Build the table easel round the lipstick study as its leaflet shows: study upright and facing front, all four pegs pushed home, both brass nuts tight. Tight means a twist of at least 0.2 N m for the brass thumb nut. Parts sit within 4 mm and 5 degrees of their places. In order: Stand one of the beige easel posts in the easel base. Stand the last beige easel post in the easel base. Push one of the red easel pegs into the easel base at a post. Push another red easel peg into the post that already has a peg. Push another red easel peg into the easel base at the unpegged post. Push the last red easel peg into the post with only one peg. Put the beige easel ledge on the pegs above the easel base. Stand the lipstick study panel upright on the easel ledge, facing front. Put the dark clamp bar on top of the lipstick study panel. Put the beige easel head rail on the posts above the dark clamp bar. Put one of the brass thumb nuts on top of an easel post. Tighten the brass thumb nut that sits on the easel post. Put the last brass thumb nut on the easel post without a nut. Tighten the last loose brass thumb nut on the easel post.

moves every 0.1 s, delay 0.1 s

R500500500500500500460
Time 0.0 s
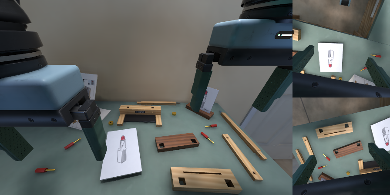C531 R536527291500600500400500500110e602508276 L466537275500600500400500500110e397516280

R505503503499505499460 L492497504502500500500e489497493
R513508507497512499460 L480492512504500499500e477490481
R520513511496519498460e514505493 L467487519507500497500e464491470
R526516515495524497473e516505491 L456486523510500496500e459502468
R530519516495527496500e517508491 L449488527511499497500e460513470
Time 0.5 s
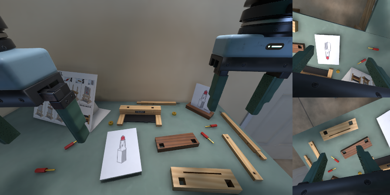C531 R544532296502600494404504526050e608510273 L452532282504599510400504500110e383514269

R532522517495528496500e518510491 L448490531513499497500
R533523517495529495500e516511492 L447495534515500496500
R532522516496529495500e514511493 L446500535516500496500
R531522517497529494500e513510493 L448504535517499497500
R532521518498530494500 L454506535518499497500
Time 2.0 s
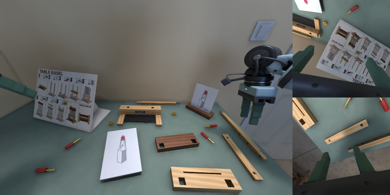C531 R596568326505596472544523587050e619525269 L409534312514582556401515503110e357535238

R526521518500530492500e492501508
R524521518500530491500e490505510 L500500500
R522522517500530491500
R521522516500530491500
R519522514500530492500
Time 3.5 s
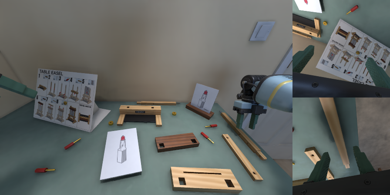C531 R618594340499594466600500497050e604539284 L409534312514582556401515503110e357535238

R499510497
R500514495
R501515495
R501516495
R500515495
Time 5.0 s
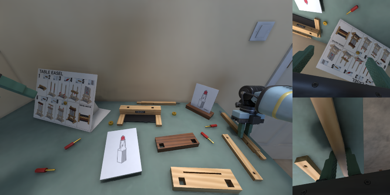C531 R618605336499594466600500497019e611542279 L409534312514582556401515503110e357535238

R500487500
R498477499503499501500
R496469499507499502500
R495463499511499503500
R491461499516497505500e528477469 Le500501500
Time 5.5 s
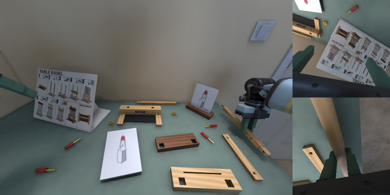C531 R616592336497597476600503499019e618534272 L409534312514582556401515503110e357535238

R487462497520495507500
R483465492522493507500
R478469489523490506500
R472474487522488506500
R466481487518487505500
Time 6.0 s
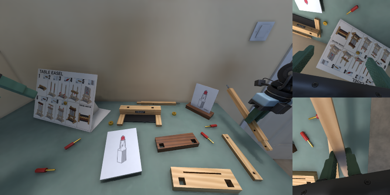C531 R607575332488599512598511515019e632529254 L409534312514582556401515503110e357535238

R463489488514485504500
R465498492511484503500
R470506497507486502500
R480507499503490501500
R491503500501495501500
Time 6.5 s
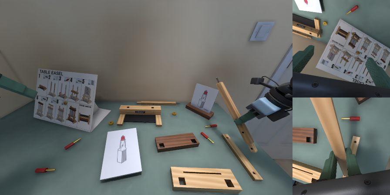C531 R589572328477593528590510543019e638533245 L409534312514582556401515503110e357535238

hold
R500500500
hold
R499497500 L498499500501500500500
R498491500e500500501 L497493500e499499501
R499483499501500500500e500499502 L498485499e501494505
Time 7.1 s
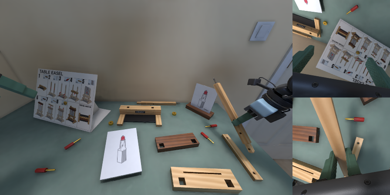C531 R587572328475593528589510545019e637533246 L408534312514581557401515503110e357535238

R500478499e499497503 L500479499e503491510
R500479500e499497504 L500480499e504492511
R500486501e499497503 L500486500e503494508
R500492500e499496501 L500492501e501495504
R500494500e499496500 L500493500e500495502
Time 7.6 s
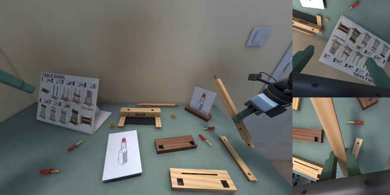C531 R587569329475593528589510545019e637538249 L408531314514581557401515503110e359538244

R500492500e499496500 L500492500e501495503
R500493500e499497500 L500494500e500496501
R500494500e499497500 L500495500e501496500
R500493500e499496500 L500493500e502496501
R500487500e498494501 L500487500e503492504
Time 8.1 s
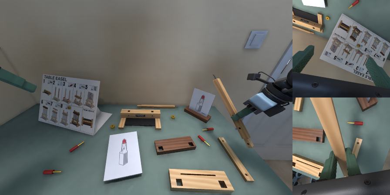C531 R587569330475593528589510545019e636540250 L408531315514581557401515503110e359539245

R500482500e498490502 L500482500e504488505
R500480500e497489502 L500481500e503486505
R500481500e497490503 L500481500e504487505
R500482500e497491502 L500482501e504487505
R500487500e497492502 L500486501e503488502
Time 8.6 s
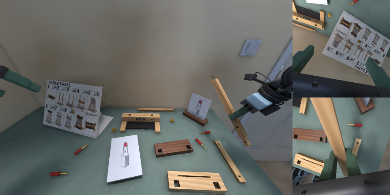C531 R587571334475593528589510545019e635546254 L408532318514581557401515503110e361544252

R500494500e497500502 L500494501e503497504
R500499500e497504504
R500501500499500500500
hold
hold
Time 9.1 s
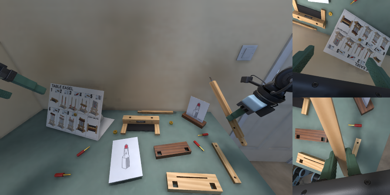C531 R587573335475593527589510545019e634551256 L408535320514581557401515503110e362548254

hold
B503501505
B512503519
B523506536
B533509551
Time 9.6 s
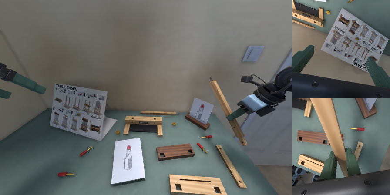C531 R587573335475593528589510545019e634551257 L408534320514581557401514503110e362548255

B539511560
B540512563
B538512560
B533510552
B525507539
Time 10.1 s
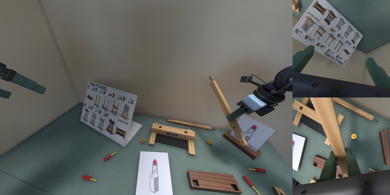C531 R587573335475593527589510545019e634551256 L408535320514581557401515503110e362547254

B514504523
hold
hold
hold
hold
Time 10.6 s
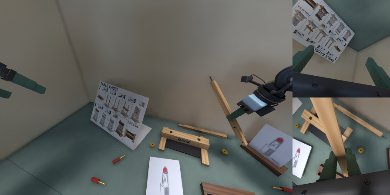C531 R587573335475593528589510545019e634551257 L408535320514581557401515503110e362548255

hold
hold
hold
R488502505503496504500
R475505512506492509500
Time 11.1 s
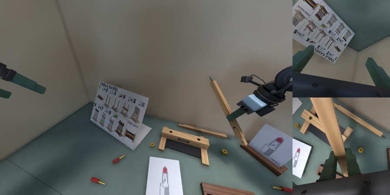C531 R585573336472592529587512547019e634552257 L408535320514581557401515503110e362548254

R465505516509489512500
R459503519512488515500
R456502520514486516500
R455501520515485516500
R455501520516485515500
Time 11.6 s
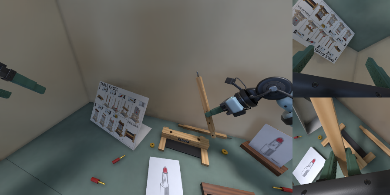C531 R563576346442573536568520570019e629560262 L408535320514581557401515503110e362548254

R455502519517486515500
R457505515518486514500
R461508512518486513500
R466512511516487511500
R471516510513489509500
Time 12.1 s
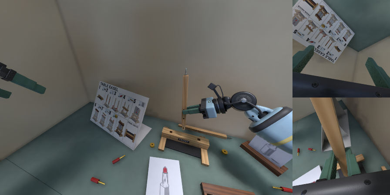C531 R541579354417543535542507590019e619575268 L408535320514581557401515503110e362548254

R478519507510492506500
R485519504507495504500
R493516501
R498513500
R500507500
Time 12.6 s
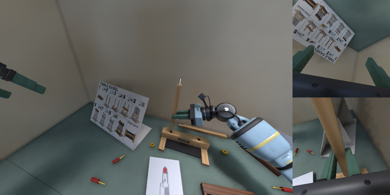C531 R533589356412534532534500594019e612584269 L408535320514581557401515503110e362548254

R500502500
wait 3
R500500500
R500502500
R500504500
R500505500
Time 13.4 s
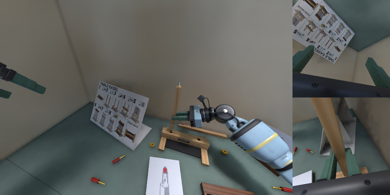C531 R533590356412534532534500594019e612584269 L408535320514581557401515503110e362548254

R500505500
R500505500
R500505500
R500505500
R500505500
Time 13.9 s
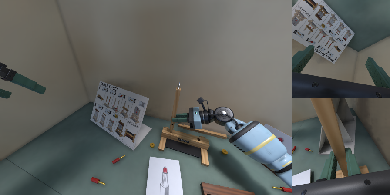C531 R533593356412534532534500594019e612586268 L408535320514581557401515503110e362548254

R500505500
R500506500
R500506500
R500505500
R500505500
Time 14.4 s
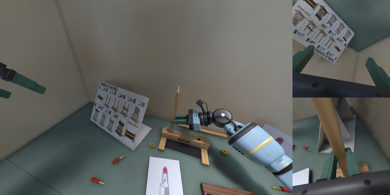C531 R533596356412534532534500594019e611587268 L408535320514581557401515503110e362548254

R500506500
R500505500
R500505500
R500505500
R500504500
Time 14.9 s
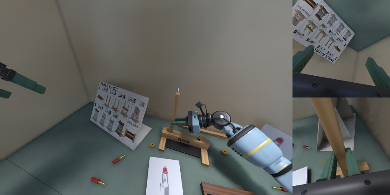C531 R533599356412534532534500594019e611588268 L408535320514581557401515503110e362548254

hold
hold
R500501500500499500514
hold
hold
hold
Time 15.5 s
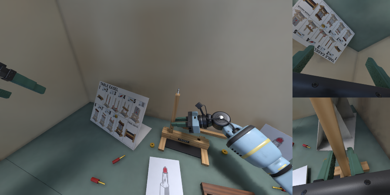C531 R533600356411534531533500594033e610589267 L408535320514581557401515503110e362548254

R504498499
R511495497500501500500
R519494495498502500500
R525493495494504501500
R529494497488507503500e518488490
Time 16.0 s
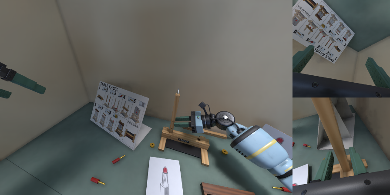C531 R539598355412535533536503593033e615587264 L408535320514581557401515503110e362548254

R530497500483511505500
R529500502480515507500
R526503502477518508500
R524505502475519508500
R523505502476520509500
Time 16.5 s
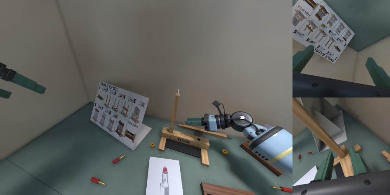C531 R555597355418538542556540573033e624580258 L408535320514581557401515503110e362548254

R521504502476521509500
R521505502476522508500
R522505502477522508500
R522506501478523509500
R522508500478523509500
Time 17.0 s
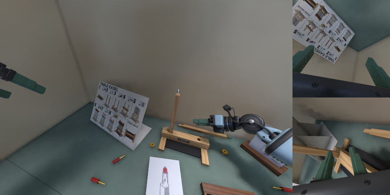C531 R566600356429547553566570527033e630574254 L408535320514581557401515503110e362548254

R523509500478523509500
R524509500478524509500
R524508499479524509500
R523509499479524510500
R523510500480525511500
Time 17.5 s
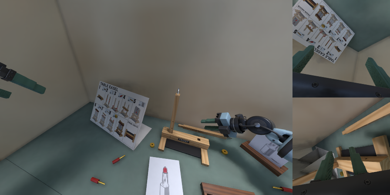C531 R580605356448561560548579462033e634567250 L408535320514581557401515503110e362548254

R524509501480525511500
R524509500480524511500
R523510500481524512500
R522510501482524513500
R522511501482524514500
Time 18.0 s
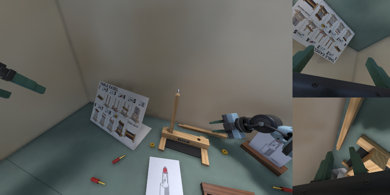C531 R593610356460573556504562422033e634565251 L408535320514581557401515503110e362548254

R522511501482524514500
R519512502484521513500e497498506
R514512505487518512500
R508512506491514509500
R503513506494509506500
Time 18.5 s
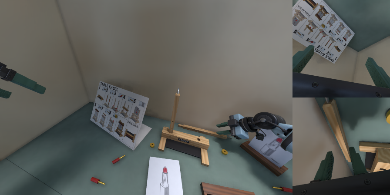C531 R603617358462578549458533415033e632566255 L408535320514581557401515503110e362548254

R500511504496504503500
hold
R500500500500500500500
hold
R500500500
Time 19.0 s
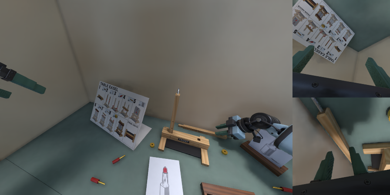C531 R603620359461579547452527416033e631567257 L408535320514581557401515503110e362548254

R499503502
R498507504
R496510506
R494512507
R494513507
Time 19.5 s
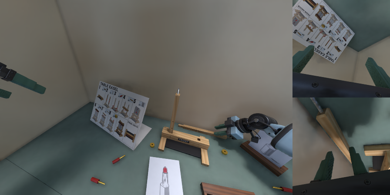C531 R602622361461579547452527416033e629568258 L408535320514581557401515503110e362548254

R495512508
R496510508
R495508506
R495506504
R497505503500501500500
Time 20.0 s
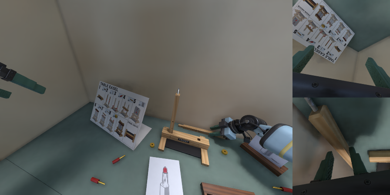C531 R599629365461579547452527416033e625572263 L408535320514581557401515503110e362548254

R498503500499501501500
R497501497497500502500
R497500494495500503500
R496500492494500504500
R496500490492500505500
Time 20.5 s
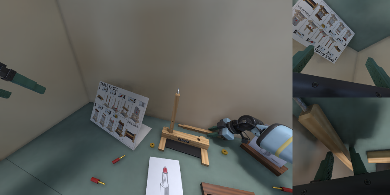C531 R597630364459580543451520415033e624572264 L408535320514581557401515503110e362548254

R495500490491501505500
R494499491491501505500
R495500492491500505500
R497502495494500504500
R499505499497500502500
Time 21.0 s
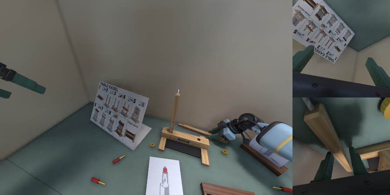C531 R595630359452582532449503414033e623572266 L408535320514581557401515503110e362548254

R501506500
hold
hold
hold
R500500500500500500467
hold
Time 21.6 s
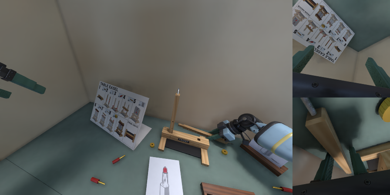C531 R595632359451582529449500414033e621573267 L408535320514581557401515503110e362548254

hold
hold
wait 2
R500494500501499500500
R500485498
R500474496503497499500
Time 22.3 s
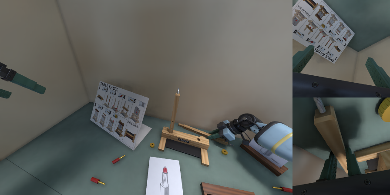C531 R595630358451582530449501414019e623571266 L408535320514581557401515503110e362548254

R499467492505494499500
R497461488509490498500
R496458485513486497500
R496458484515484497500
R494461485516482496500
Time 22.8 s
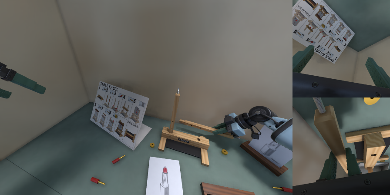C531 R594610352449579534466518408019e632564256 L408535320514581557401515503110e362548254

R493464487518480495500
R492466488519479494500
R492468489519479494500
R492470490519479493500
R492472492519480493500
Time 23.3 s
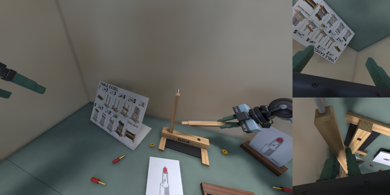C531 R590591345443572540505551414019e637559248 L408535320514581557401515503110e362548254

R492474494520480493500
R492476495520479492500
R492479496520479491500
R492481498520480491500
R492483499520480492500
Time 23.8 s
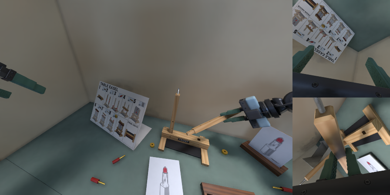C531 R585577342438566542544574449019e638558246 L408535320514581557401515503110e362548254

R491485500520480492500
R492486501520480491500e499498503
R492487501521480491500
R491488502521480491500
R490491502520480490500
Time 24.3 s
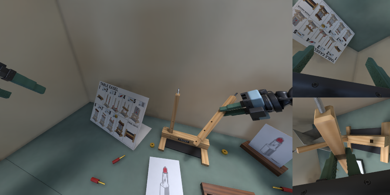C531 R581569343432560542567574502019e637558249 L408535320514581557401515503110e362548254

R491491504520481490500
R491492504521481491500
R491493503521480491500
R491494502520480491500
R492495502520480491500
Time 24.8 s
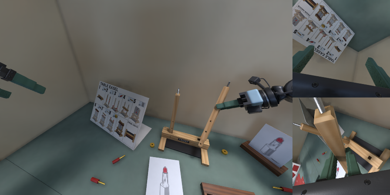C531 R576565344428558538568550553019e634560254 L408535320514581557401515503110e362548254

R492496501521480491500
R492497499520480491500
R492498498518481492500
R492500498516482493500
R493505497513485494500
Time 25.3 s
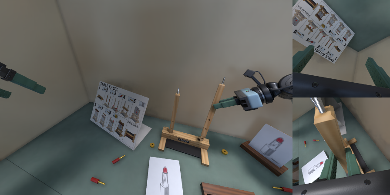C531 R571563344424557531546513588019e631562259 L408535320514581557401515503110e362548254

R495508498509490496500
R497510498505494498500
R499512499
R500510500
hold
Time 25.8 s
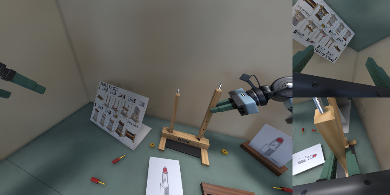C531 R569569343423557527534500594019e630565258 L408535320514581557401515503110e362548254

hold
hold
R501500500501500500500
R501501500
R501502500
R500504500
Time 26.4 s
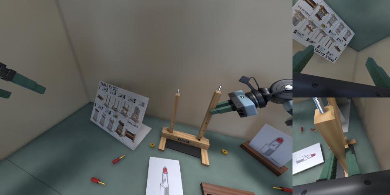C531 R570570343423557528534499594019e630565258 L408535320514581557401515503110e362548254

R500506500
R500506500
R500505500
R500505500
R501506500
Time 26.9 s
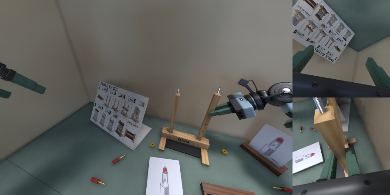C531 R570572343423557528534500594019e630566257 L408535320514581557401515503110e362548254

R501506500
R501505500
R500505500
R501506500
R501506500
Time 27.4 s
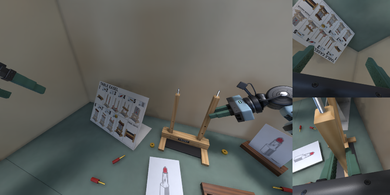C531 R570575343423557528534500594019e631567257 L408535320514581557401515503110e362548254

R501506500500500499500
R501506500
R501506500
R501505500
R501506500
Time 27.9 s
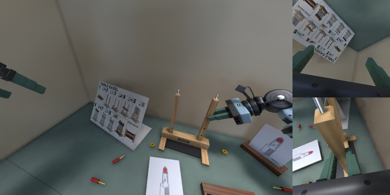C531 R570578343422557528534500594019e631569256 L408535320514581557401515503110e362548254

R501507499
hold
R501500501500500499500
hold
hold
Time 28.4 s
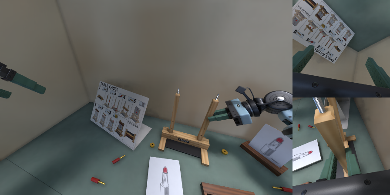C531 R570579343422556528534500594019e631569256 L408535320514581557401515503110e362548254

hold
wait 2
R501501499
R500503499
R500506500500500498500
R500507500
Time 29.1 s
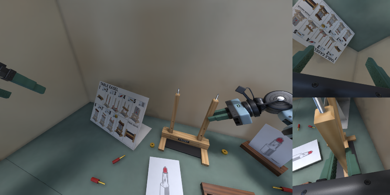C531 R570580343423557528534500594019e631569256 L408535320514581557401515503110e362548254

hold
R501500500500500499500
hold
hold
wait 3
R501501500500500499518
